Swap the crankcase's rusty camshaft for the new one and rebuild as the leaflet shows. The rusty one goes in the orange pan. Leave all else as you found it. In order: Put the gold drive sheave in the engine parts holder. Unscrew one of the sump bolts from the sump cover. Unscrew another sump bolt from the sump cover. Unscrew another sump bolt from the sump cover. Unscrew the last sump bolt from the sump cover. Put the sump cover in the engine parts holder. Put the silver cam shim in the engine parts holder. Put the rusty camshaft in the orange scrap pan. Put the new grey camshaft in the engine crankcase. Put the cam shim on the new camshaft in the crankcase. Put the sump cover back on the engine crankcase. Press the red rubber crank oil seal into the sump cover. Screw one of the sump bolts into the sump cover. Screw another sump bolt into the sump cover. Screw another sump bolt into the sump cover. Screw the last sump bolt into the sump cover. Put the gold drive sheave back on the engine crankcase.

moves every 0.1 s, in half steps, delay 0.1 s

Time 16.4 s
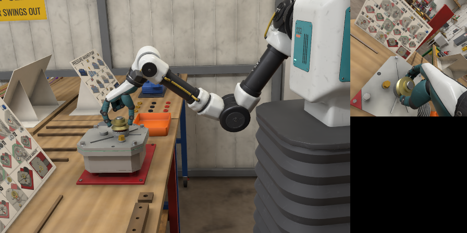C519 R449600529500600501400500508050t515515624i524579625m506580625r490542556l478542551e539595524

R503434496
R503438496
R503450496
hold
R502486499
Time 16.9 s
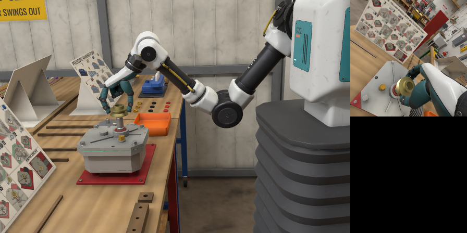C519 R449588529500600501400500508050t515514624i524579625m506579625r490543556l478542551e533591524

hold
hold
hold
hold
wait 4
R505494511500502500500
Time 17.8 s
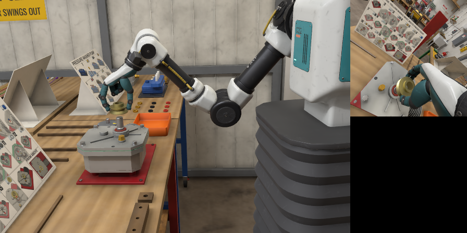C519 R449587529500600501400500508050t515514624i524579625m506579625r490543556l478542551e533591525

R509494529500506500500
R515494559501514502500
R521494590501522502500
R527494618500530500500
R532494638500534500500
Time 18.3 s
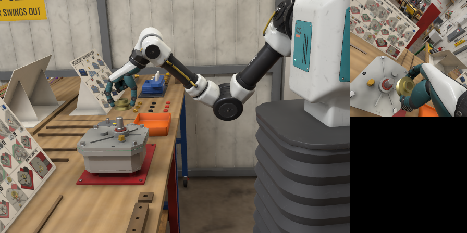C519 R451587542500600501402500519050t515514624i524579625m506579625r490543556l478542551e536589536

R535500647500536500500
R534508646501536502500
R530534632500534500500
R525564614500530500500
R519594582500520500500
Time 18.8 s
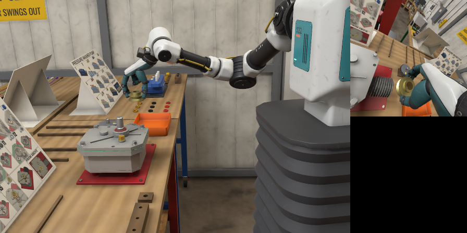C519 R459592577500600500411500546050t515514624i524579625m506579625r490543556l478542551e554573571

R512610554501512502500
R506616526501506502500
R503612507
R501608497
R500598496
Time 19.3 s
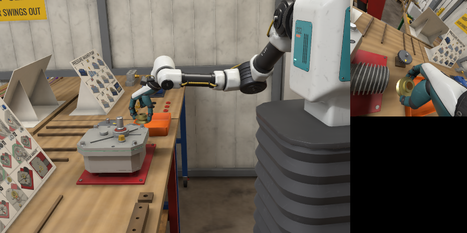C519 R461619587500600500415500553050t515514624i524579625m506579625r490543556l478542551e562578569

R500578496
R501556497
R501536497
R501522497
R502510495
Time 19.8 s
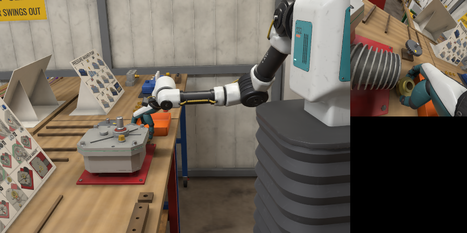C519 R461637587500600500415500553050t515514624i524579625m506579625r490543556l478542551e562587559

hold
R501496497
hold
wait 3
R500494500
hold
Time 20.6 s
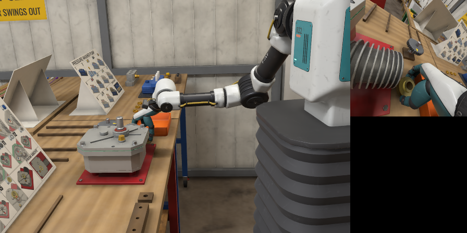C519 R461637587500600500415500553050t515514624i524579625m506579625r490543556l478542551e561588559

hold
hold
R501496497t501522496i499488498m500489497
R501494497t500508499i500496499m500496499
Rt500499500i500501500m500501500
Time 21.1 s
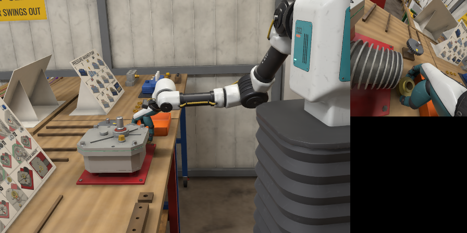C519 R460637587500600500415500553050t515514624i524579625m506580625r490543556l478542551e561588559

R501492497t500497500i500503500m500503500
Rt500496500i499505500m500505500
R502492499t500490500i499511500m500511500r500498504l500499504
R502484499t500492500i500507500m500507500l500499503
R501470497t500496500r500498507l501498506
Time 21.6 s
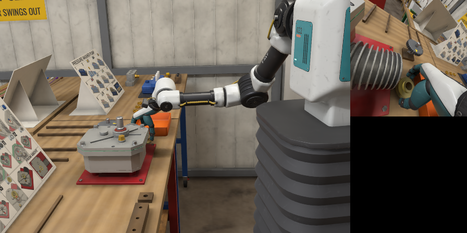C519 R460636587499600500415499553068t515505625i523588625m507589625r490542558l478541553e561587559

R501444497r500500504l500499503
R503416496t500501500r500500504l500500503
R502388499l500500502
R503374496r500500502
R501378497r500500502
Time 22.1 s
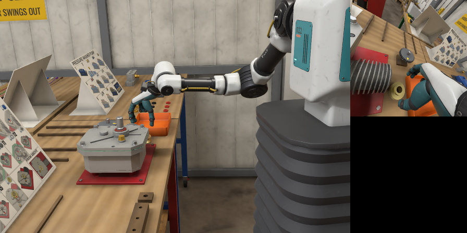C519 R460618587499600500415499553070t515504624i524589625m507590625r490541564l478540558e562581567

R501394497l501500501
R501422497r500499501
R501450497
R501476497
hold
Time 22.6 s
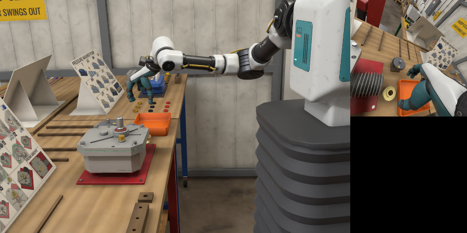C519 R461599587499600500415499553070t515504624i524589625m507590625r490540566l479540559e562567577

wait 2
Ri499501500m500499500
Rt500496501i498505501m499487497
Rt500490500i495511500m498466481
Rt500487499i493513499m499460463
Rt500489498i494510498m501471460
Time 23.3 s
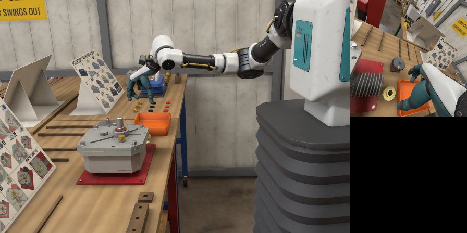C519 R461599587500600500415500553069t515497625i520598626m505563613r490540566l479540559e562567578

Rm501488473
Rt500497499
Rm500499494
Rm500500496
R497496493498504501500t500516501i499489501
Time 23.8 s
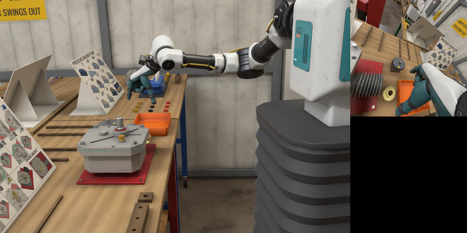C519 R461599587500600500415500553071t515488623i516606624m506543576r490540566l479540559e562567577

R488496484494508505500
R474496468489516510500t500514501i500487501
R456498450485526514500t500512500i500487500
R436498426482536518500t500514500i500487500
R419500408481544520500t500513500i500489500
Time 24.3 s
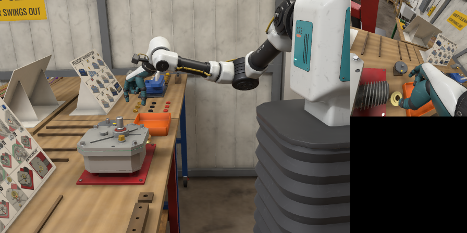C519 R454598580492599492423499564040t515509625i515586625m506543575r490540566l479540559e556575570

R412498398483548519500t500511500i500488500
R409500393484552518500t500509500i500488500
R413500395488550517500t500509500i500488500
R421502405493544514500t500501499i500496499
R441506428498534510500t501511497i501488497m500500498r500501498l500500499
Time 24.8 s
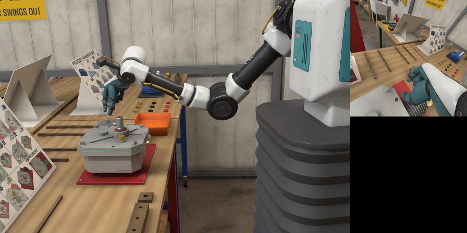C519 R430599554471595487458500591015t515526624i515568625m506543574r490540566l479540559e528587526

R464512453498522505500t500502499i500497499m501500500r500501500l500499500
R483512477499512503500t501511498i501489498m500500498r500500498l500500499
R494506492t502517494i503483494m500500497r500500497l500500497
R501500497t499497502i499504502m500500501r500500501l500500501
Rt499491503l500500502
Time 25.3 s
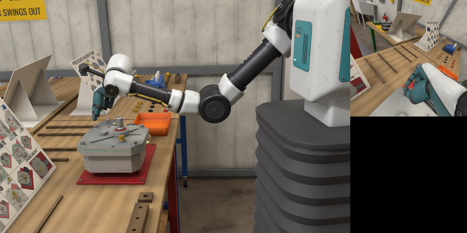C519 R424602548467594489468500595000t516540620i517552621m506543571r490540563l479539557e524585518

Rr500500502l500500502
Rt500496501r500500501
Ri500501500
hold
R504496498
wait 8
R503510496
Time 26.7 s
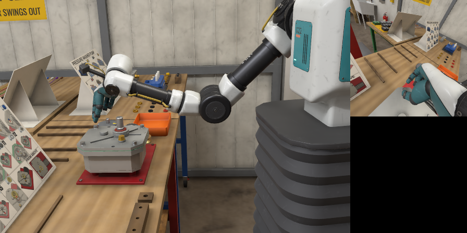C519 R425602548467594489468500595011t515528625i515565625m507543574r490540566l478539559e524585518

R503522496
R504530498
R502524499
R504514498
hold
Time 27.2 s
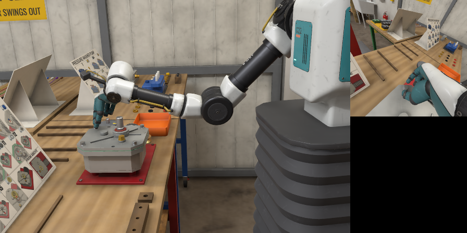C519 R425608548467594489468500595011t515528625i515565625m507543574r490540566l478539559e525586518

hold
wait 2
Rt500506500i500495500
R500496500500498500500
Rt500506500i501494500
R502496499500496500500t500505500i501494500
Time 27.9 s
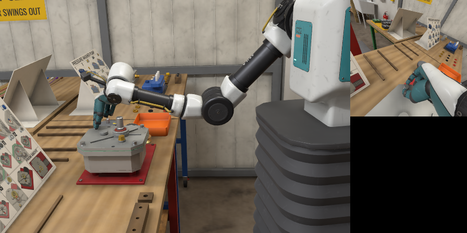C519 R425608548467594489467500594004t515533625i515561626m507543574r490540566l478539559e526587518

R503496496500496500500t500500499i501494500
R503496496500496500500t501506498i501494498m500500499r500500499
R501496497501494497500t501513496i502488495m500500497r500500497l501500498
R501496497501488497500t502518494i503483492
R499496498505468491500m500500497r500500497l501501497
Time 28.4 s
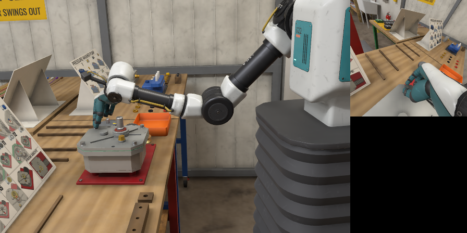C519 R425608548469594488463500593000t515535624i516558626m507543572r490540564l479539558e526587518

R499494498509444487500i503482493m500500497r500500497
R497494499517420479500m500500497r500500497l500500498
R495494498525402477500m500500497r500500497l500500498
R496494495532394478500
R497494493538392482500m500500497r500501497l500501498
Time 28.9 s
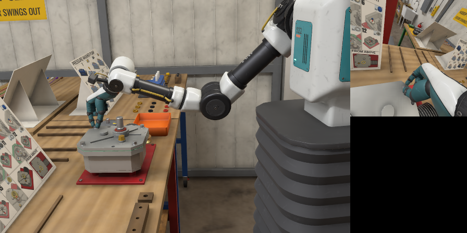C519 R424608548491599488418499557000t516536624i516558625m507544568r490540560l479540554e525585525

R499496489543392488500
R502496490544394495500m500500497r500501498l500501498
R505496491544394504500
R507498492538392511500m500501498r499501498l500501498
R509498496531392514500
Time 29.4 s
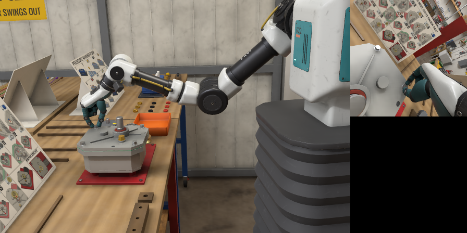C519 R424608547490597522408500462000t516536624i516558625m507544564r490542557l478541552e525582532

R511498499524394517500
R510498502517398516500
R508498503510408513500
R505498502503428507500
R504498503500450504500
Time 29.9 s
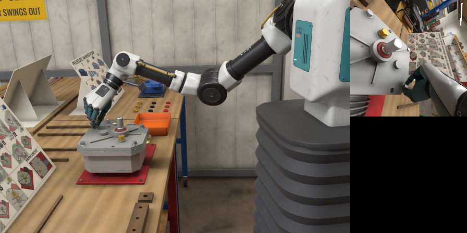C519 R425608547464592518457500410001t516536624i516558625m507545563r490542556l478542551e525578542

R503498501500472500500
R502498499500488500500
hold
hold
Rt500513496i501487495r500501500
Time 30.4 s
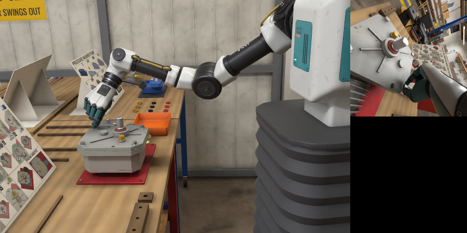C519 R425608547460591510474500403001t516535624i516558625m507545563r490542556l478542551e522573544

Rt500504499i500496499
R502498499500508500500t500499500i500501500r500499500
R501498497499522498500t500497500i500503500r500499500
R500498496498548496500t500495500i500505500
R499496494497574493500t500494500i500506500m500500502r500500503l500498504
R498494492492596488500t499496500i499505500m500499507r500499504l500499503
R496492495484608485500i499502500m500499505r500499507l501498506
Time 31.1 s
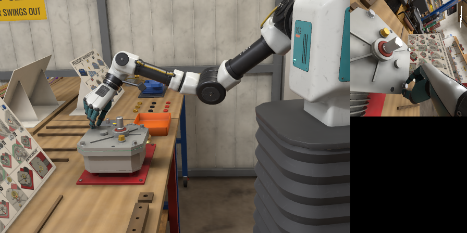C519 R424608548468593520448500415009t516530624i516564626m507545564r490541557l478541552e526578541

R494494496475612485500l501500503
R494494501467614487500m500500502r500500502l500500503
R497494504461612492500r500500502l500500502
R501494506457614498500m499500502r500500502
R503494507454612506500m499500502r500500502
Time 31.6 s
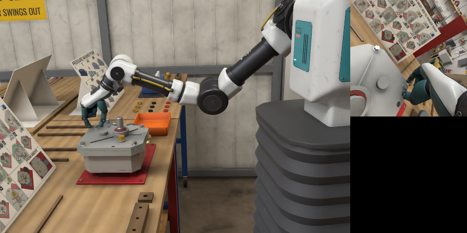C519 R424608547497599513401499490011t515528624i515566626m507543570r490540563l478540558e524582530

R507496506458608513500m500500502r500500502l500500501
R508498503464608522500m500500502
R509498500470612525500m500500502
R509498496476614529500m500500502l501499501
R510498493484614527500
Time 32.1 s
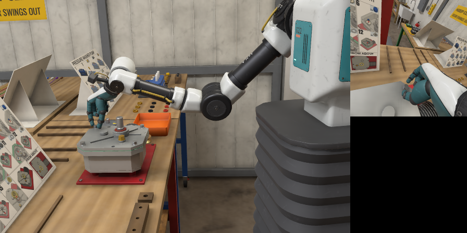C519 R424608548478596485441499581011t515528624i515566626m506543573r490540566l478540559e526586521

R506500490492614521500
R504498489499612516500
R499496489502598508500
R500496491501578502500
R500494496500550500500
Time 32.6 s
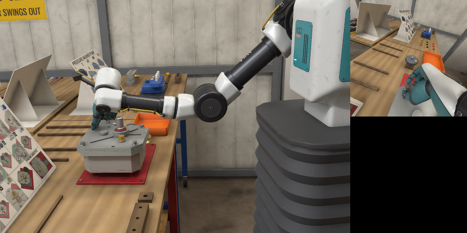C519 R424608547461591510525500597011t515528624i515566626m506543574r490540566l479539560e515576507

hold
hold
hold
hold
R503496496t500505500i501494500
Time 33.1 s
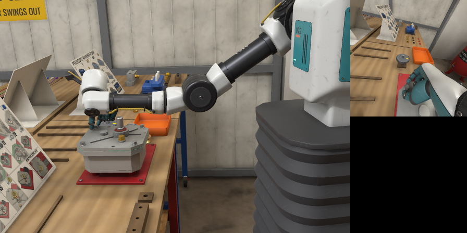C519 R425608547463591516540500592011t515528624i515566626m506543574r490540566l479539560e512572507

R503496496500498500500
R503496496500496500500t500505500i501494500
R504496498500496500500t500504500i500494500
R504496498500496500500t500504500i500499499
R504496498500496500500t500504500
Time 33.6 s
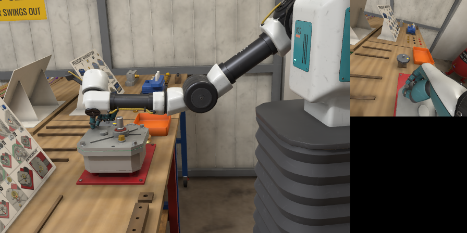C519 R425608547463591515538500593003t515534624i516560626m506543574r490540566l479539560e512573507

R503498496500492500500t500504499i501492498l500500499
R504496498500484500500t501509496i502485496m500500498r500500497l500500498
R503496501500462500500t501514494i503479493m500500497l501500497
R504496503502438499500t501516494i503479492m500500497r500500497
R502496504501410493500m500500497r500500497l501501497
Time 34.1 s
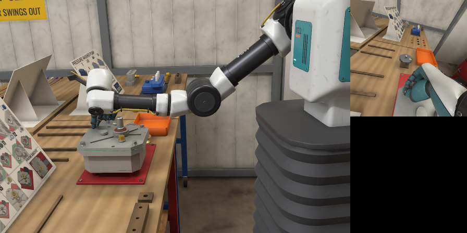C519 R425608547461592510526500597000t516536624i516559626m506543572r490540564l479539558e516577508

R500496504502392486500m500500497r500500497
R497494504508384479500m500500497r500500497l500500498
R496494500514382473500i504481493m500500497r500500497l500500498
R494494496522386472500
R495494494529388473500m500500497r500501497l500501498
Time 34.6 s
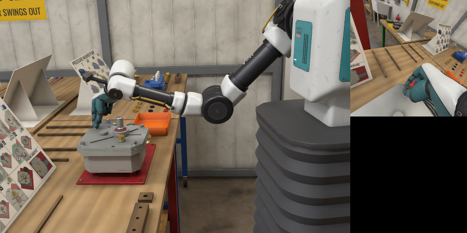C519 R424608548478596486443499582000t516536624i516558626m507544568r490540560l479539554e526586522

R496494491536388478500
R499496489541390485500t504516494m500500497l500501498
R502498490546390494500
R506498490546388503500t506516494m500501498r499501499l500501499
R509500491542386509500
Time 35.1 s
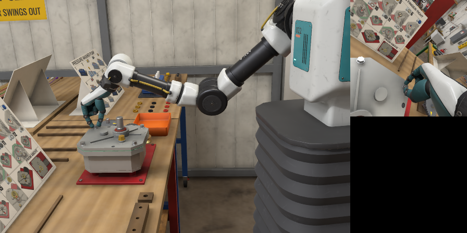C519 R424607547499599512400499494000t513536624i520557626m507544563r490541557l478541551e524582530

R511500495536384514500
R511500499526386517500t507516495m500501500r500502499
R510500502517390516500
R508500503510404513500
R506502504503426507500
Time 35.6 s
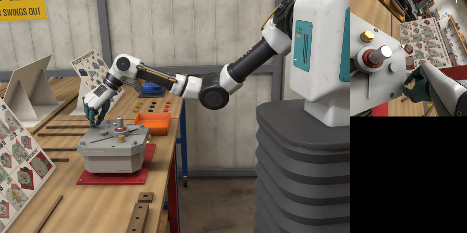C519 R424607547471593523439500420000t514536624i520557626m507545563r490543556l478542551e526579540

R504500503499452503500
R503500501500476500500
Rt506517494
hold
hold
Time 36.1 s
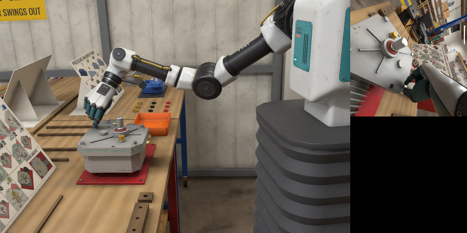C519 R425607547460591511474500404000t515536624i520556626m507545563r490543556l478542551e522573543

R503502501499500498500t504510497i499489496
Rt501502500i500498500
R502502499499508498500t500498500i500502500
R501502497499522498500t500496500i501503500
R500502496498550496500t500493499i500508499m500499502r500499501l500499501
R500498496497576493500t501493500i498508499m500499505r500499502
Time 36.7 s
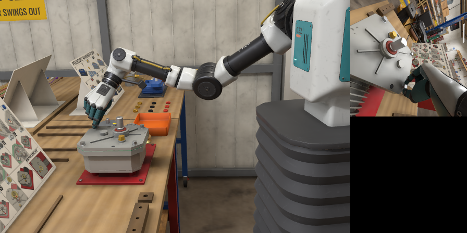C519 R424608547462592514465500406005t515532624i519559626m507545563r490543556l478542551e524576543

R499496494492596488500t500497500i497506499m500500506r500498506l501498505
R496494495484608485500i497503500m500500506r500499504l501499504
R495492498474614483500i498500500m500500505r500497504l501498504
R495492503467616487500t500501500m500499505r500499505l500500504
R496494506461614492500m500500502
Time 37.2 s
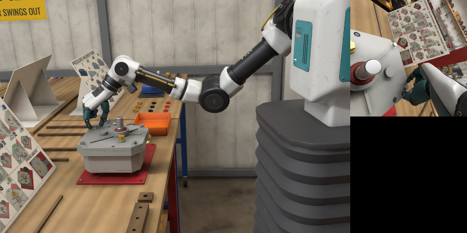C519 R424608547487597522411499454013t515528624i516567625m507544571r490541561l479539556e525582534

R500496509457614498500i499499500m500500502l500500502
R503494507456612505500
R507494506459610513500
R510496502464610522500
R509498500471612527500
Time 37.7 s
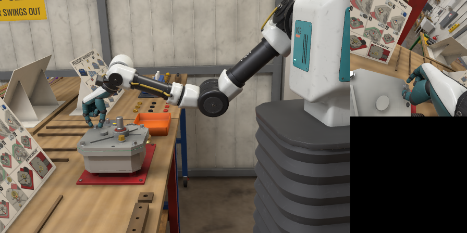C519 R424608547495600491411500545011t515528624i515566625m507544574r490540566l478539559e524583527

R509500496478612528500
R508498494486612527500
R506498490492612521500
R504498489499612516500
R500496491502600508500
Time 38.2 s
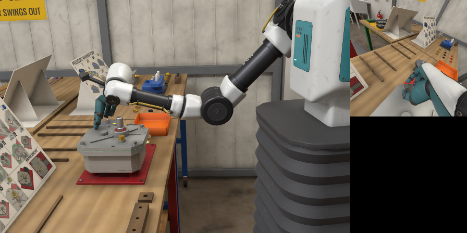C519 R425608547462592497493500600011t515528624i515566625m507544574r490540566l478539559e521583511

R501494493502582504500
R502492495500550500500
hold
hold
hold
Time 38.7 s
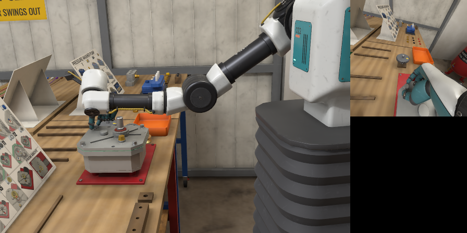C519 R425608547463592516540500592011t515528624i515566625m507544574r490540566l478539559e512572506

hold
R501498497t500504500i501496500
R501498497500498500500
R502498499500496500500t500504500i501495500
Rt500503500i500495500
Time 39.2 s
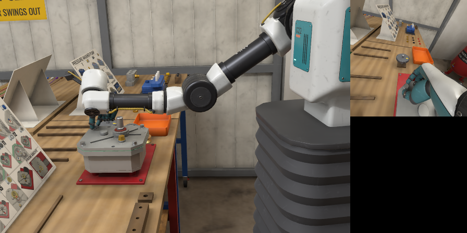C519 R425608547463592515539500592007t515532624i516563625m507544574r490540566l478539559e512573506

R502496499501496502500t500503500i500501500
R503496496501494502500t499503500i499502500
R503496496500492500500t500504500
R504496498500486500500t500504500
R504496503500464500500t500504500
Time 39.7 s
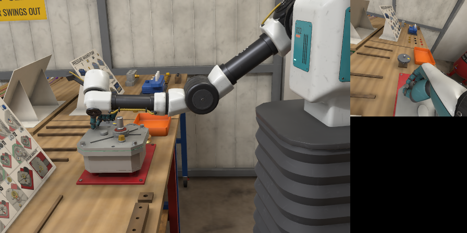C519 R425608547462592514535500594003t515535624i515563626m507544574r490540566l478539559e513574507

R504496505502436499500t500502499i501495499
R503496507501408493500t501508497i502489497m500500498r500500498l501501499
R502494508502392486500t502514494i503483494m500500497r500500497l501500497
R496494506508384479500t501516494m500500497r500500497l501500497
R495492503514384473500t500517494m500500497r500500497l501500497
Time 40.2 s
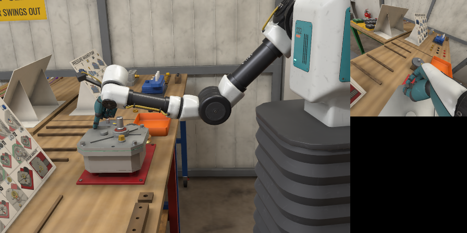C519 R425608547468594490469500595000t516537624i516560625m507544572r490540563l479539557e526586519

R493492499523388474500m500500497r500500497
R493492494530388475500m500500497r500500497l500500498
R495492494537390480500t501516494m500500497r500500497l500500498
R496494491543388484500
R500494491545390492500m500500497r500501498l500501498
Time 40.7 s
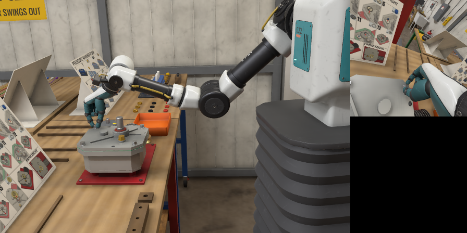C519 R424608547497600494408499539000t515537624i516560625m507544568r490540559l479539554e524583527

R502496490545386501500
R505496491540386510500t501517493m500500497
R508496494535384517500t501516494m500500497r500501499l500501499
R509496496526386518500
R509496500517390516500t502518493m500501499r499501499l500501499
